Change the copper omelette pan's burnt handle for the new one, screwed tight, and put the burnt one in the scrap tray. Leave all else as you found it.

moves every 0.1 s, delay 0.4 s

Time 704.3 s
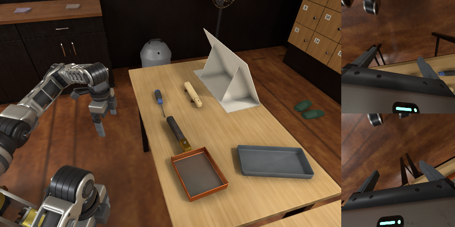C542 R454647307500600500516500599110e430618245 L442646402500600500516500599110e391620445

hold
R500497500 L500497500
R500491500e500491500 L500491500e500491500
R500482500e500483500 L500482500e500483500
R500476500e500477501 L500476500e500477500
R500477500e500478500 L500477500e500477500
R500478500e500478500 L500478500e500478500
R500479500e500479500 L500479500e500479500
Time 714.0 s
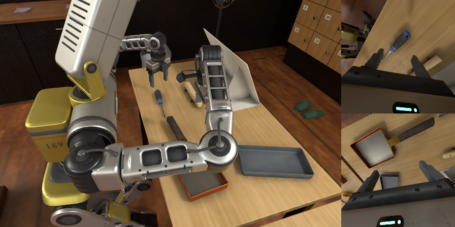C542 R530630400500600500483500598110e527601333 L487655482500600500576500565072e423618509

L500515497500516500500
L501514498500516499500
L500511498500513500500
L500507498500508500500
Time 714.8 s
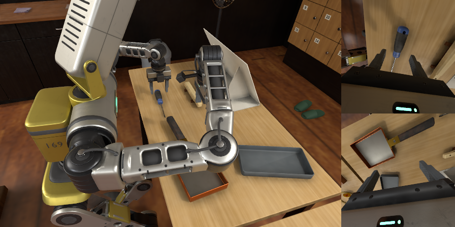C542 R530630400500600500483500598110e527601333 L487666480500600500597500523064e422620509

hold
hold
L500504500
L500510501500500500495
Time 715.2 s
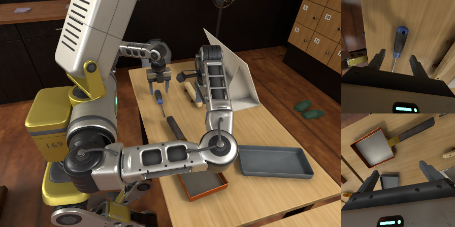C542 R530630400500600500483500598110e527601333 L487667480500600500598500521067e422620509

L500516501
L500519501500500500496
L500520502
L500520502
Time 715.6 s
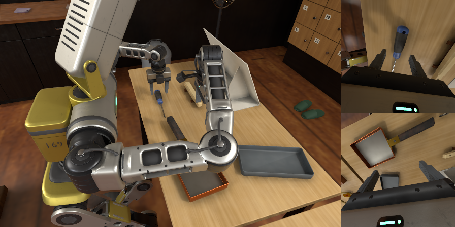C542 R530630400500600500483500598110e527601333 L487668480500600500598500521057e422620509

L500515500e499500500
L500510499
L500505500
L500501501500500500503
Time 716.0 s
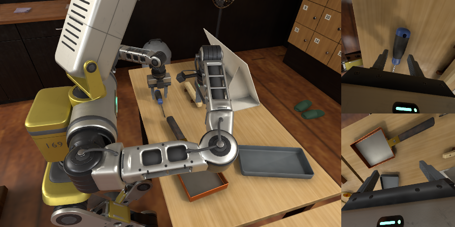C542 R530630400500600500483500598110e527601333 L487676480500600500598500521053e421622508

L500500500
L500500500500500500460
L500500500500500500460
L500500500500500500460
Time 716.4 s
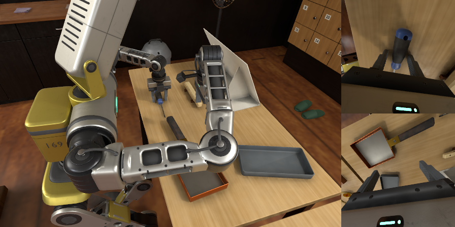C542 R530630400500600500483500598110e527601333 L487680480500600500598500521055e421622508

L500500500500500500490
L500500500500500500490
L500500500500500500490
hold
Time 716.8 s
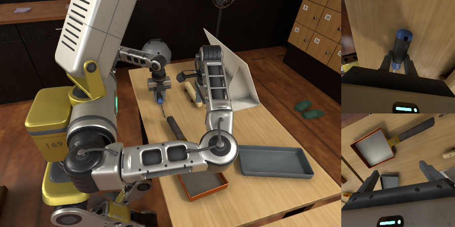C542 R530630400500600500483500598110e527601333 L487680480500600500598500521031e421623508

hold
R499498500501503501500 L500498500
R498496499502507503494e500495496 L500495500
R497494498502511504500e499489492 L500493500
R497493498503514505496e499486490 L500492500e500499501
R497492498503515505500e498486489 L500491500
R497491498503515505497e498485488 L500490500
R496491499503514505500e498486488 L501490500
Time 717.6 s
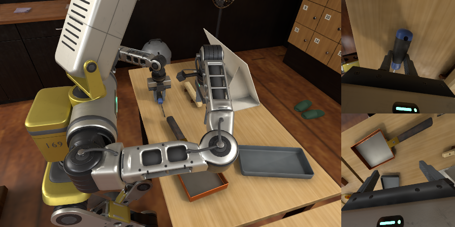C542 R529629400499600501486499599109e527600332 L487680480500600500598500521031e421622508

R496491499504514505496e497487488 L500491499
R497492498504515506500 L500492500
R497492498503515506496 L500491500
R497491499503514505500 L500490500
